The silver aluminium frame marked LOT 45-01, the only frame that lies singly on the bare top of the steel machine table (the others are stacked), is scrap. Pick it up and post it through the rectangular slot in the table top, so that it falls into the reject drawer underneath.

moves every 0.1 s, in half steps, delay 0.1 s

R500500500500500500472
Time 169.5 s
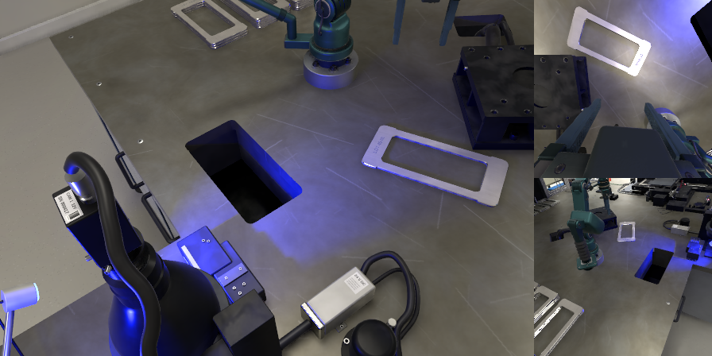C550 R563635442500600500402500519080

R501504492499494498500
R501510477498486497500
R500520460495474494500
R499528446493466490500
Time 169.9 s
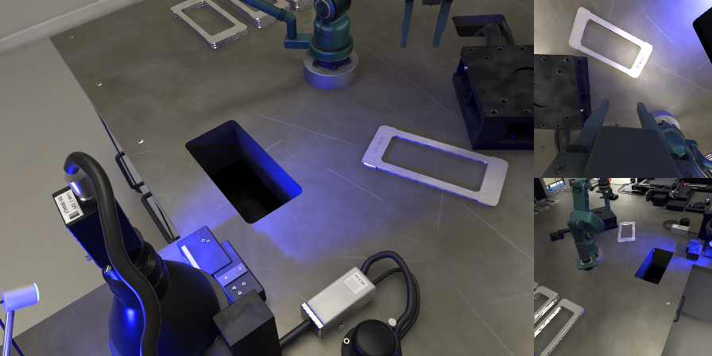C550 R563636440501600499401501514052

R498534437492460489500
R498540430489458488500
R497546425487456490500
R497550425487456490500
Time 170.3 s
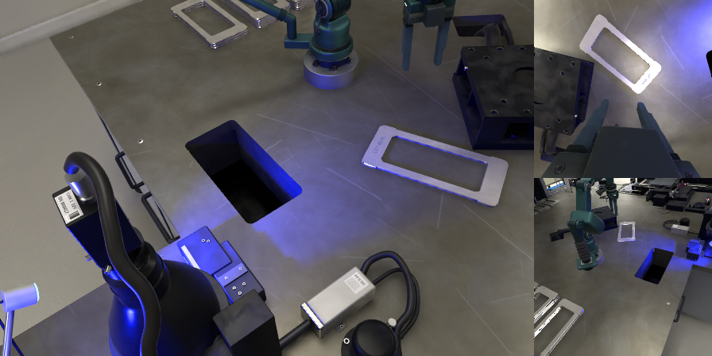C550 R563641431507600496400507494052

R496552424486456491500
R497554425486456491500
R497558425484456492500
R499562428484456492500
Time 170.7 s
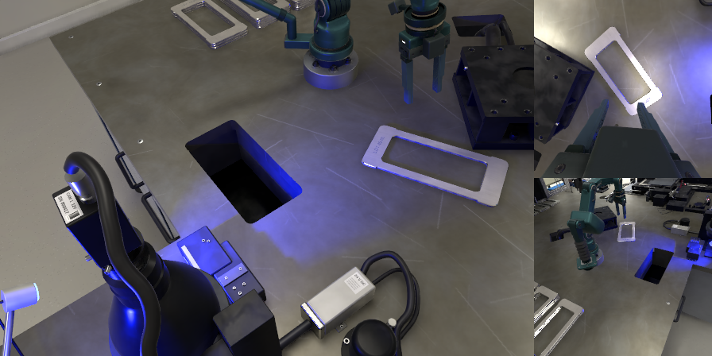C550 R562651417516598491407512465052

R499564431482456493500
R500564436481458491500
R500566440481458491500
R501568444480458493500
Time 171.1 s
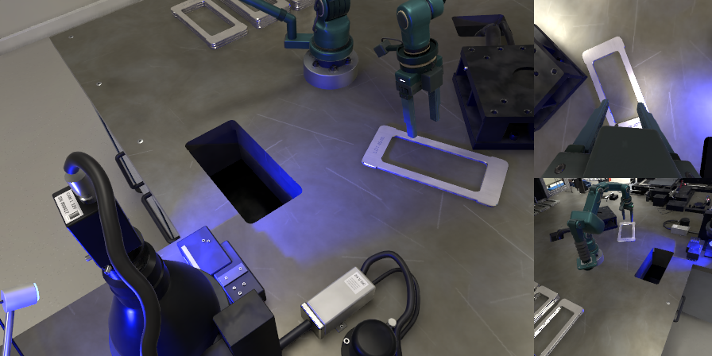C550 R562662406523596487420512442052

R504568452481458494500
R505566459479460495500
R506560468482464496500
R508552477482468496500
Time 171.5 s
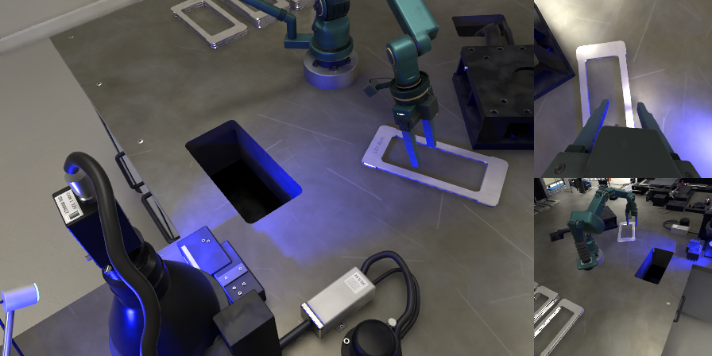C550 R562673397530594483436507423052

R508544484485474496500
R506536488488480497500
R504524492492486499500
R502512496
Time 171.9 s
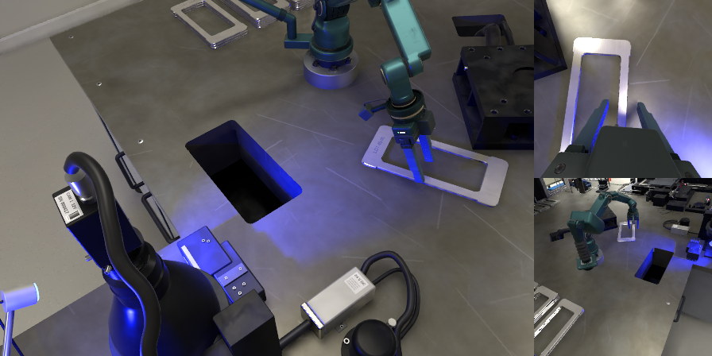C550 R564681395535592480449501414052

hold
hold
hold
R505512496
R507524490
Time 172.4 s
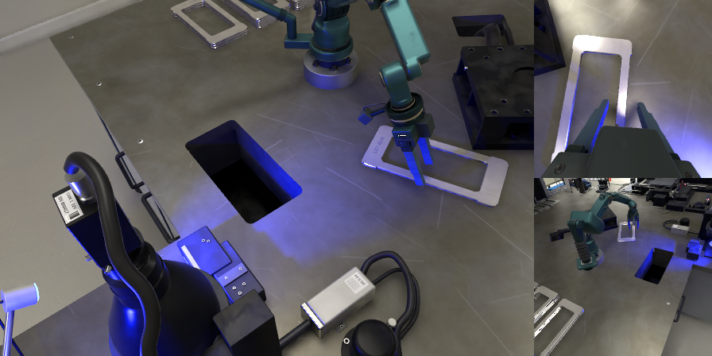C550 R564682394535591480451500413052

R507534490
R505532494
R502522499
R500510500
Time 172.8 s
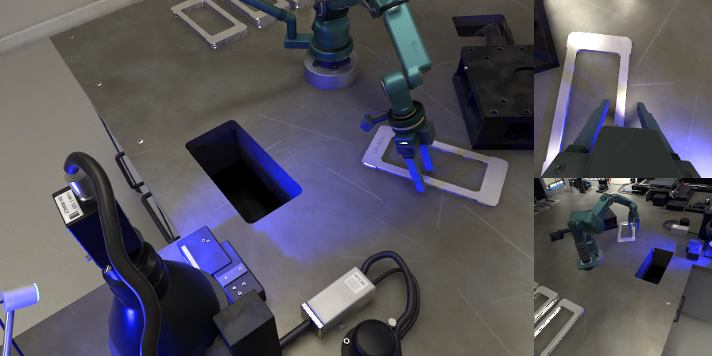C550 R565686393535591480451500413052

hold
R499500498500500500460
R499500498500500500460
R500500500500500500463
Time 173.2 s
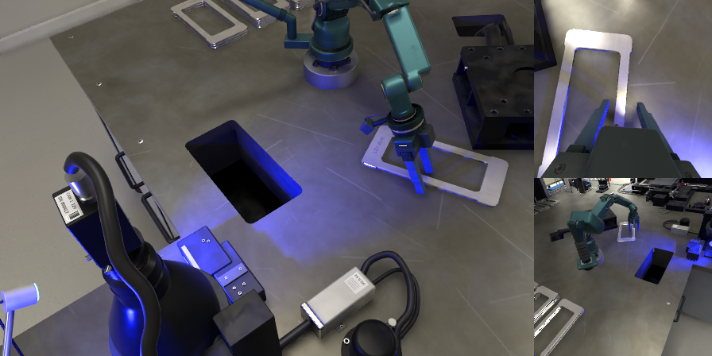C550 R565688393535591480451500413037

hold
hold
R499486498
R495472496
R486452491
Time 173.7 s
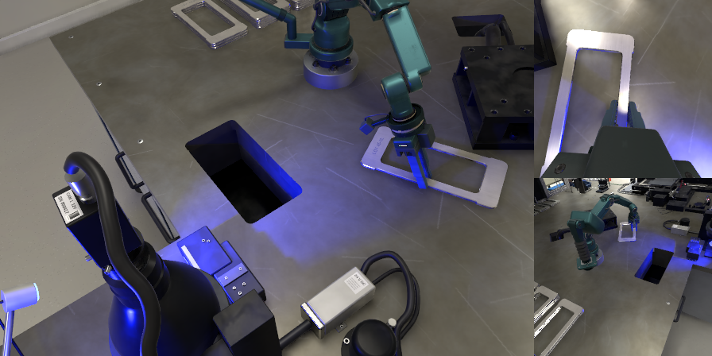C550 R565687393535591480451500413020

R475442486
R468442484
R465450483
R476466488
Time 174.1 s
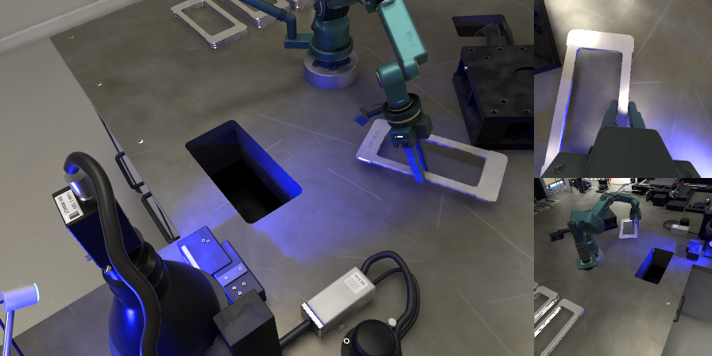C550 R561678390535591480451500413020

hold
R496494498
hold
hold
hold
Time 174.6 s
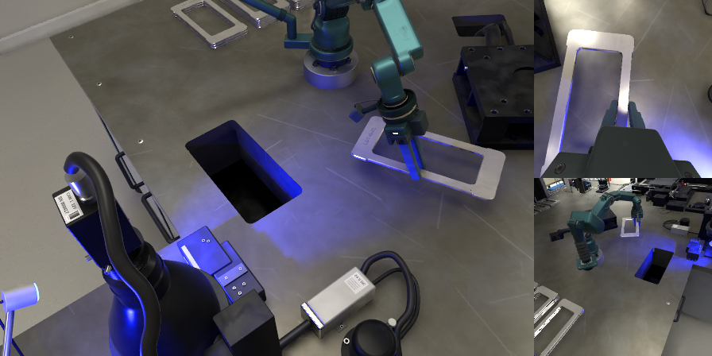C550 R558675389535591480451499413020

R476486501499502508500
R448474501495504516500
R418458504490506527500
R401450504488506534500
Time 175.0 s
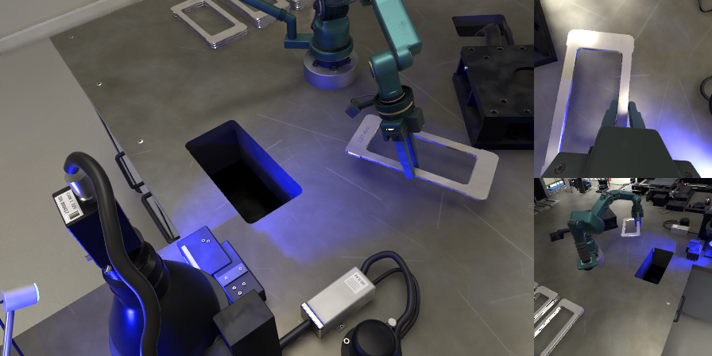C550 R553673389529593477450495414020

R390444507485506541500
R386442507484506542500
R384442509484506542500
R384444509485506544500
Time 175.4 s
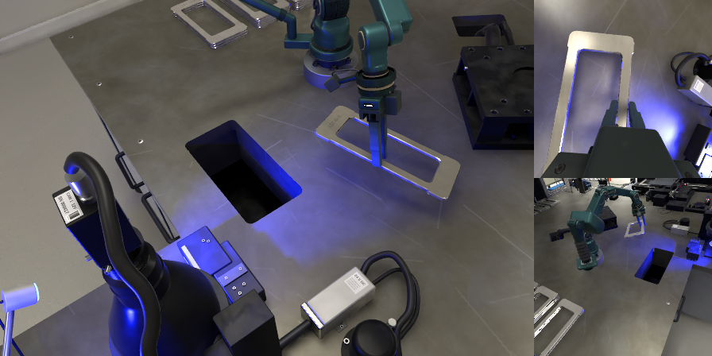C550 R535664390507594468450475417005

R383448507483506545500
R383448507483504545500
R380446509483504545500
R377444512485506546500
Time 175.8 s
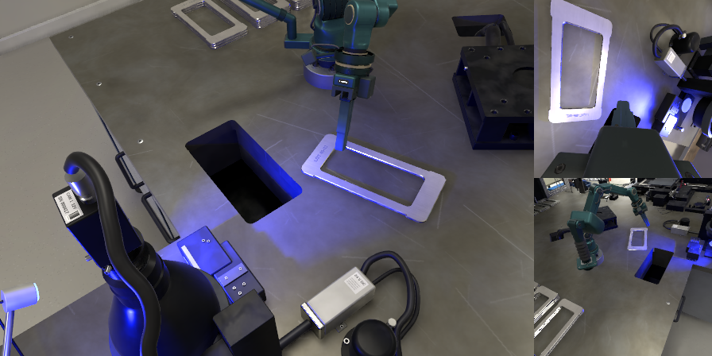C550 R515655392483590459457456422000

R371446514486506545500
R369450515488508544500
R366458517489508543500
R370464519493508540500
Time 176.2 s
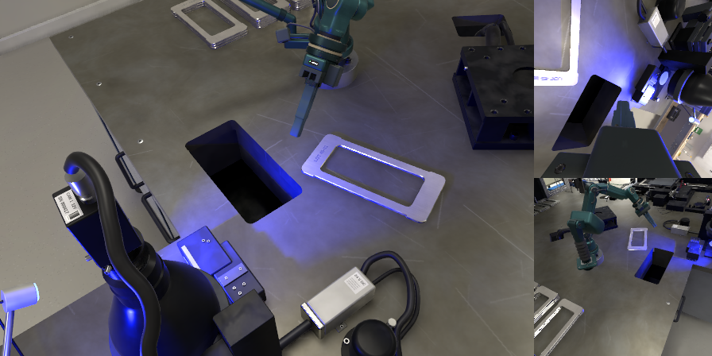C550 R493646394459579453467440427000

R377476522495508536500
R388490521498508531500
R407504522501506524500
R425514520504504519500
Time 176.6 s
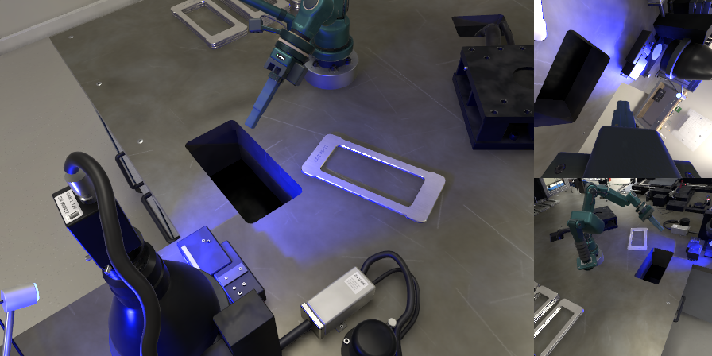C550 R473642397442567453477432430000

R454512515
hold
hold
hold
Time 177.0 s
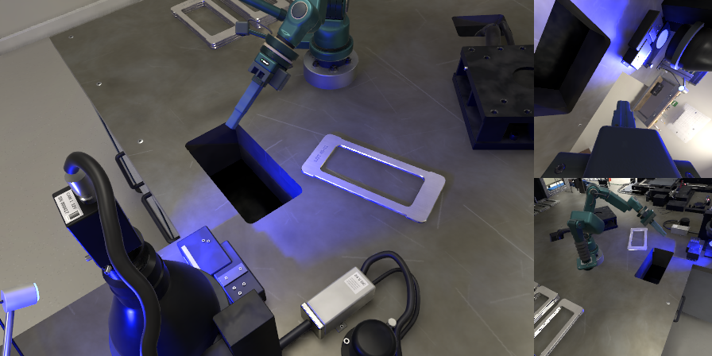C550 R465644400438564455481432429000

hold
R518506497502500493514
R540514493504500482513
R565524487507498470500
R584530482508498464506
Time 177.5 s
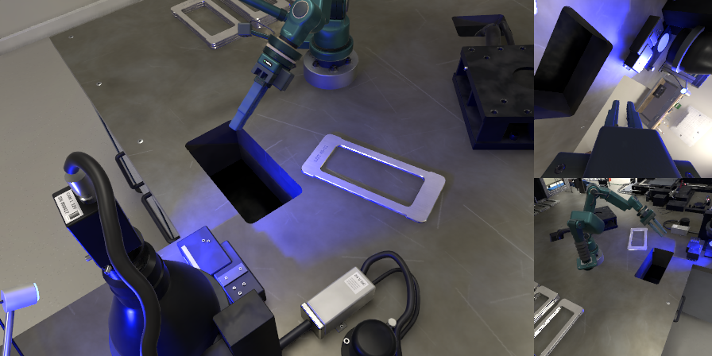C550 R468645399440567456478433429013

R599536482509496458500
R606540481511496457509
R609544482511496454500
R613548481511496454506
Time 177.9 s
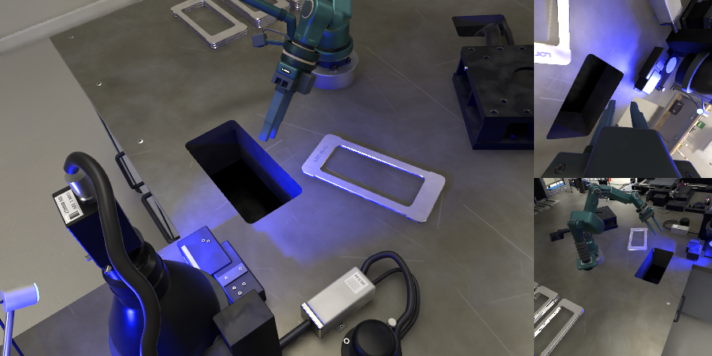C550 R485651396459582460464445425026

R611550482511498454500
R609550482509498456507
R603552481509498456500
R597556483509496456506
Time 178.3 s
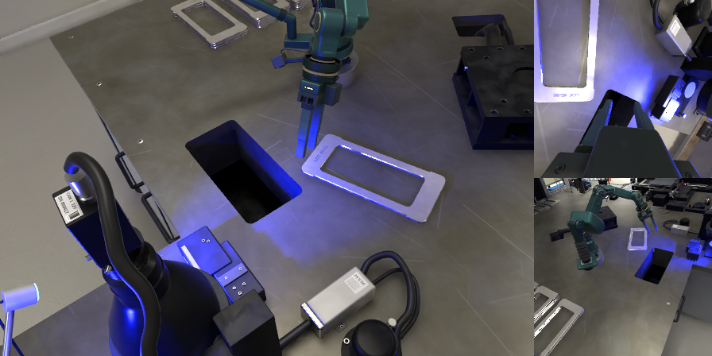C550 R503659393482592465453461421039

R591558485511496454500
R585560487511498454507
R573560488511498457500
R562560489510498460500
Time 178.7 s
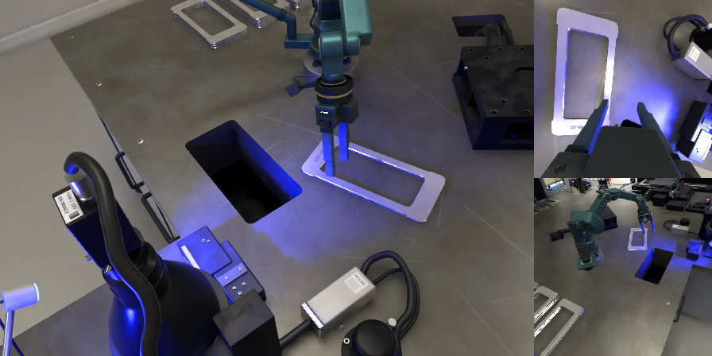C550 R519669390507595471446479418052

R547554490508498464500
R537548493506498468500
R524540495505498474500
R518532497505498479500
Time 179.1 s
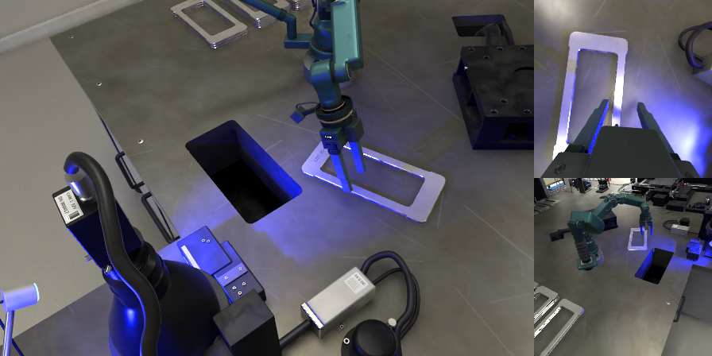C550 R527678389527593475444494417052

R509520498
hold
hold
hold
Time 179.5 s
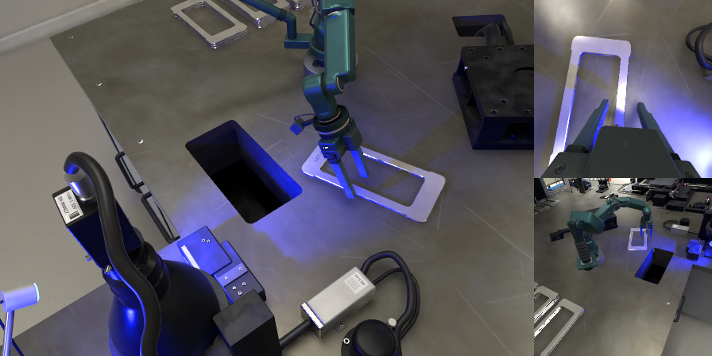C550 R528682388534591477445500417052

R503514498
R508526497500502500500
R508534497
R504532499
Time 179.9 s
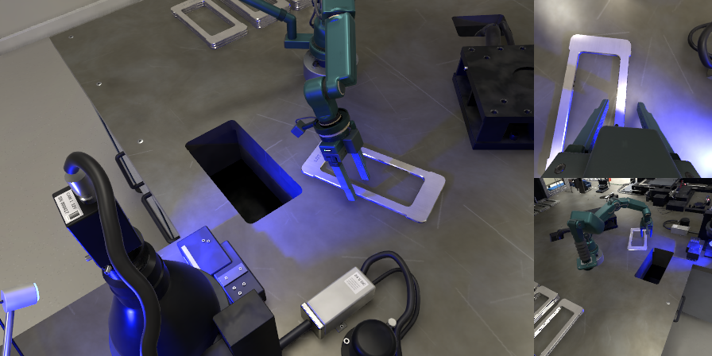C550 R529684388534591477444500417052

hold
R500510500
hold
R500502500500500500460
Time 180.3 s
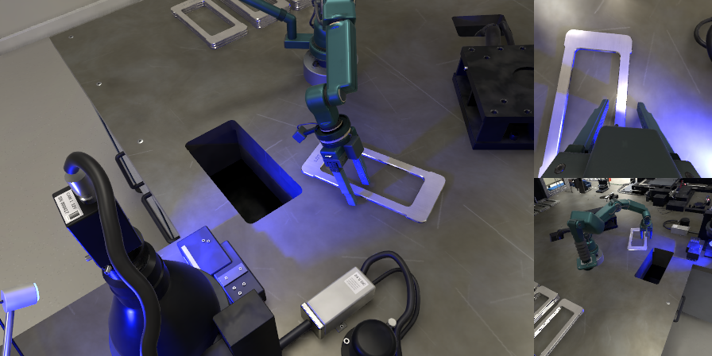C550 R529688388534591477444500417052

R500500500500500500460
R500500500500500500460
R500502500500500500481
R500498500
R497486500
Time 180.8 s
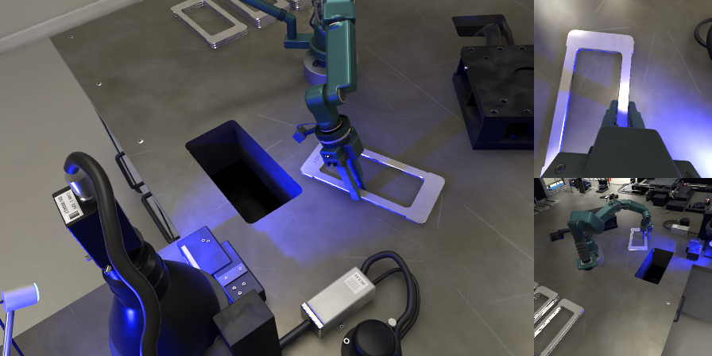C550 R529688388534591477444500417019

R494472502
R485452506
R473442510
R465442513
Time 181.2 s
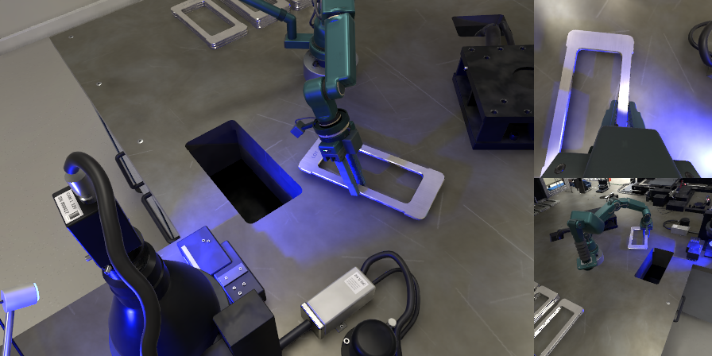C550 R528683388534591477444499417020

R465450513
R476468511
hold
hold
